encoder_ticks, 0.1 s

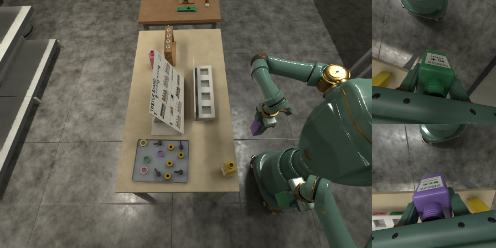R joints 86 43 -68 128 -140 135 33, 379 -166 193, 0 0 -100, 0 100 0, 51. L joints 84 45 -66 128 142 -137 -47, 379 174 193, 0 0 -100, 0 100 0, 51. Torso joints 305. Base. Camera 787 197 1071, -6 -45 -89, -98 19 -3
3024,2542,1276,3503,460,3582,2419,51,3002,2555,1302,3506,3667,490,1518,51,305,0,0,2048

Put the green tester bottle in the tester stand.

3024,2542,1276,3503,460,3582,2418,45,3003,2555,1302,3506,3668,490,1519,45,305,1,-54,2072
